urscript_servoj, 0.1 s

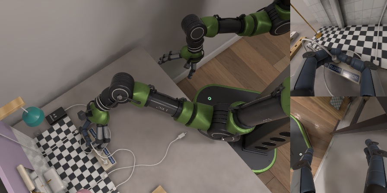R joints -23 -15 118 19 -110 30, 375 -61 677, 43 18 -88, 90 -14 41, 126, tips 0 -75 146, 12 74 147, -12 74 147. L joints -4 11 99 -31 -70 131, 609 363 818, 10 86 -50, 86 -33 -40, 0, tips 0 5 129, 12 -2 130, -12 -17 132. Torso joints 495. Camera 379 499 1684, 9 -37 -92, -98 -20 -2
servoj([-0.4023, -0.2608, 2.0548, 0.3283, -1.9193, 0.5203]) # right
rq_move(0) # right
set_thumb([0.000, -0.075, 0.146]) # right
set_index([0.012, 0.074, 0.147]) # right
set_middle([-0.012, 0.074, 0.147]) # right
servoj([-0.0618, 0.1978, 1.7194, -0.5493, -1.2155, 2.2797]) # left
rq_move(255) # left
set_thumb([0.000, 0.005, 0.129]) # left
set_index([0.012, -0.002, 0.130]) # left
set_middle([-0.012, -0.017, 0.132]) # left
set_torso([0.495])

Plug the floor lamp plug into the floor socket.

servoj([-0.4025, -0.2616, 2.0546, 0.3280, -1.9178, 0.5200]) # right
servoj([-0.0591, 0.1864, 1.7350, -0.5454, -1.2184, 2.2749]) # left
set_thumb([0.000, 0.009, 0.129]) # left
set_index([0.012, -0.008, 0.130]) # left
set_middle([-0.012, -0.014, 0.130]) # left
